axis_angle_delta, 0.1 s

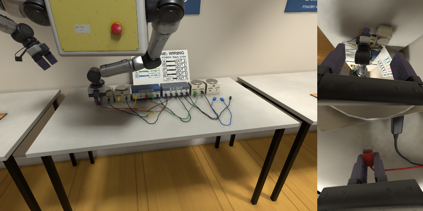R 248 170 787, -1 0 -100, 18 -98 0, 17. L 223 384 1029, 8 -46 -88, 99 17 0, 94. Base. Camera -706 -210 1270, 88 3 -47, 2 -100 -2

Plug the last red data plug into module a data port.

right position: 1.7 0.3 -0.4; rotation: 0.65 -0.75 0.15 0.2; gripper: 0.0
left position: 0.0 0.0 0.0
base: 0.0 0.0 0.0
